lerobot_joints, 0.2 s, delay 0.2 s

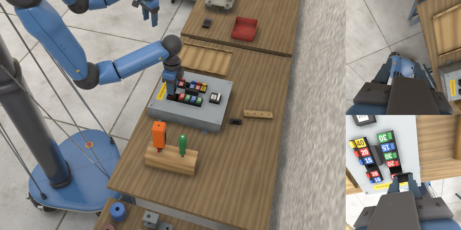R joints 2 9 96 0 -105 38, 489 -231 141, 0 -1 -100, -64 -77 1, 27. L joints 0 20 86 0 -106 17, 554 217 166, 0 0 -100, 29 -96 0, 60. Torso joints 845. Base. Camera 150 -1089 1102, 23 59 -78, 93 -37 0
{"right_j1.pos": 2.0, "right_j2.pos": 9.0, "right_j3.pos": 96.3, "right_j4.pos": -0.4, "right_j5.pos": -105.3, "right_j6.pos": 38.0, "right_grip.pos": 28, "left_j1.pos": 0.1, "left_j2.pos": 19.7, "left_j3.pos": 85.9, "left_j4.pos": 0.0, "left_j5.pos": -105.5, "left_j6.pos": 16.7, "left_grip.pos": 64, "t1.pos": 845.0, "forward.pos": 0.0, "left.pos": 0.0, "turn_left.pos": 0.0}

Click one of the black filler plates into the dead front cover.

{"right_j1.pos": 0.2, "right_j2.pos": 12.3, "right_j3.pos": 87.8, "right_j4.pos": 0.1, "right_j5.pos": -100.1, "right_j6.pos": 39.6, "right_grip.pos": 0, "left_j1.pos": 0.2, "left_j2.pos": 19.7, "left_j3.pos": 86.0, "left_j4.pos": 0.0, "left_j5.pos": -105.6, "left_j6.pos": 16.7, "left_grip.pos": 64, "t1.pos": 845.0, "forward.pos": 0.1, "left.pos": 0.0, "turn_left.pos": 0.0}
